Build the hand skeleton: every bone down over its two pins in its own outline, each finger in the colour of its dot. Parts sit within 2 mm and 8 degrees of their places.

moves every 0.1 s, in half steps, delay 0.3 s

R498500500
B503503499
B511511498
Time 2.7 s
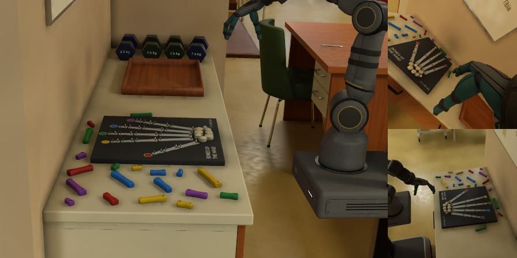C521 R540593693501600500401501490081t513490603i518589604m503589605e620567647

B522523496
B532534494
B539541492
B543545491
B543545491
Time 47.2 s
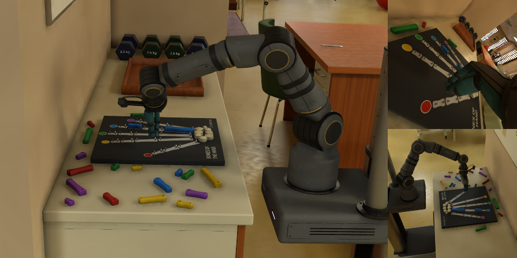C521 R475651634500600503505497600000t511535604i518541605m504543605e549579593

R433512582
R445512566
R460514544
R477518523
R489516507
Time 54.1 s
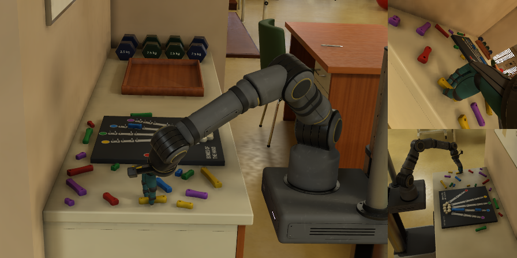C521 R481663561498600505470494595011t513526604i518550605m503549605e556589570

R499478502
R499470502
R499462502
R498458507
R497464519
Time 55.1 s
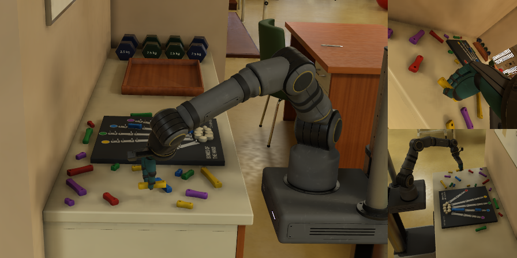C521 R480655564498600505470494595011t513527604i517550605m503549605e557586573

R486492620500504500500
R487494622
R486496624500504500500
R486498624
R486500624
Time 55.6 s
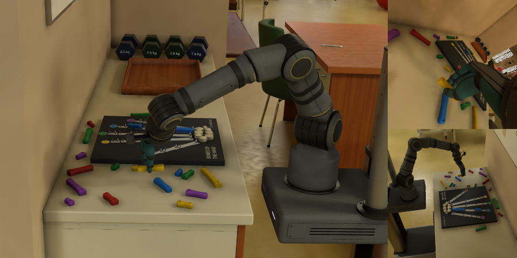C521 R478653586498600505472495596011t513527604i517550605m503549605e558580580

R488500623500502500500
R487502622500504500500t500509498i500494498
R485502620
R485504620
R485502620500502500500
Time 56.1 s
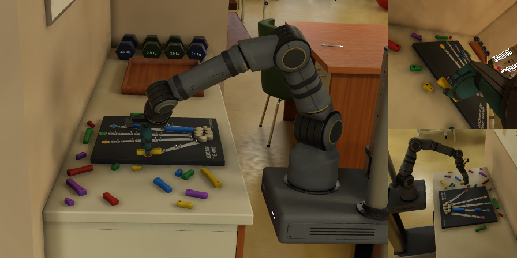C521 R475653612498600505474495596010t513527604i517550605m503549605e557577588

R487504615
R487504607501502502500
R489506590501502502500
R490506571
R493510543
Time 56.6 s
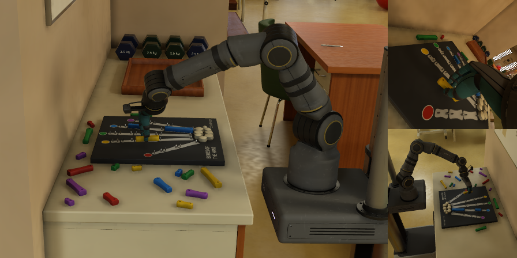C521 R472653634499600505475495597010t512527604i517550605m503549605e552577594

R497514521
R500512506
hold
hold
hold
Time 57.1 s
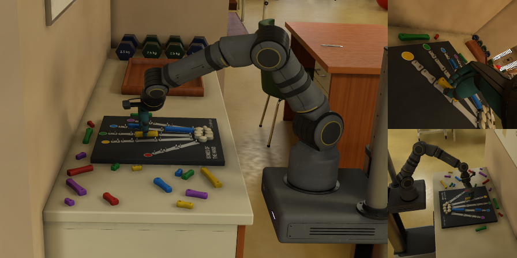C521 R470656648498600505476495597010t512527604i517550605m503549605e548579598

hold
hold
R500500500
hold
R502500499
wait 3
R498502501500502500500
hold
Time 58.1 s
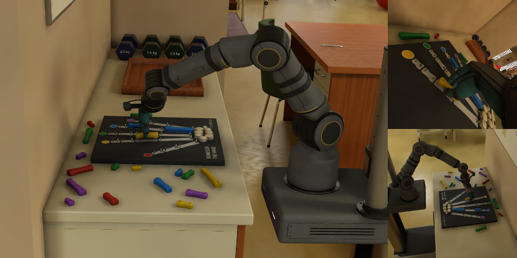C521 R470656648498600505476495597010t512527604i517550605m503549605e547579598

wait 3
R499502502
R497502505499500498500
hold
hold
R500502500
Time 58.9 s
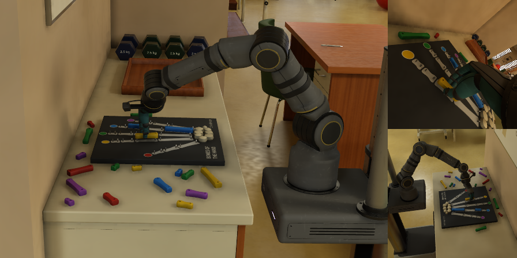C521 R470657648498600505477495597010t512527604i517550605m503549605e547579597

R500504500
R500506500
R499506502
hold
hold
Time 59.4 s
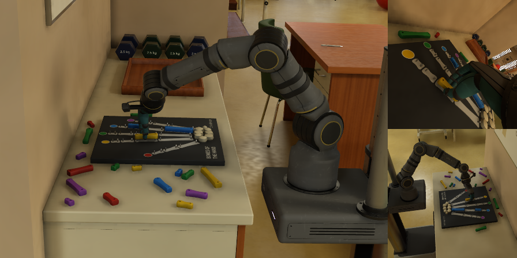C521 R470657648499600505477495597010t512527604i517550605m503549605e546580598

hold
R501502502
R501506502m501498500
R501508502
hold
R499504502
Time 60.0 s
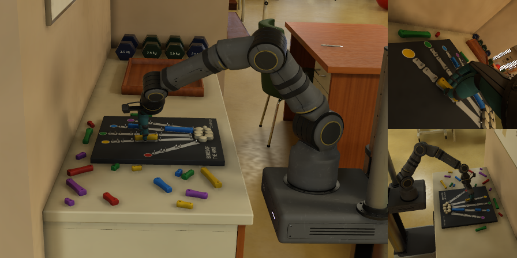C521 R470658648499600505477495597011t512526604i517550605m503549605e546580597

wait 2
Rt500507498i500496498
R501500502t500502500i500499500m500499500
Rt500499500i500501500m500501500
R501498502t500499500i500501500m500502500
R498492501t500498500i500502500m500502500
R498484501t500498500i500503500m500503500
R498472501t500494500i500506500m500507500
R500466500t500495500i500506500
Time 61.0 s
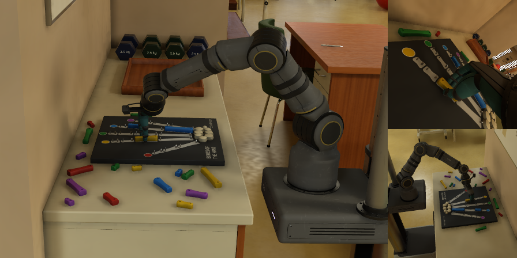C521 R470659648499600505477495597013t512525605i518551605m504550606e546580597

R500472500t501498500
hold
Rm500500499
hold
hold
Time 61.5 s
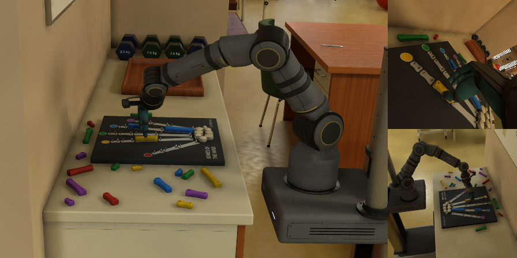C521 R470654648499600505477495597025t512520605i518557605m504558606e547579598

R502496493500494500500t500498500i500502500m500502500
R504492484500486500500t500496500i500504500m500505500
R509490471500474500500i500504500
R511492462500468500500
R515494457500462500500
R516494452498458501500t500499500
